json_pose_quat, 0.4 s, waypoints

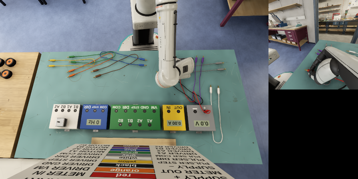R 478 140 18, -62 -4 -79, -6 100 0, 0, tips 24 55 174, 23 77 176, 9 64 89, -14 61 80, -31 59 72. Base. Camera 896 -118 774, -32 -2 -95, 7 100 -5
{"arm": {"position": [0.478, 0.140, 0.018], "rotation": [0.326, 0.029, -0.945, 0.011], "gripper": 0.000, "thumb": [0.024, 0.055, 0.174], "index": [0.023, 0.077, 0.176], "middle": [0.009, 0.064, 0.089], "ring": [-0.014, 0.061, 0.080], "little": [-0.031, 0.059, 0.072]}, "base": [0.000, 0.000, 0.000]}

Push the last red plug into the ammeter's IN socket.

{"arm": {"position": [0.478, 0.140, 0.029], "thumb": [0.022, 0.055, 0.175], "index": [0.023, 0.077, 0.177], "middle": [0.009, 0.064, 0.090], "ring": [-0.014, 0.061, 0.079], "little": [-0.031, 0.059, 0.073]}}
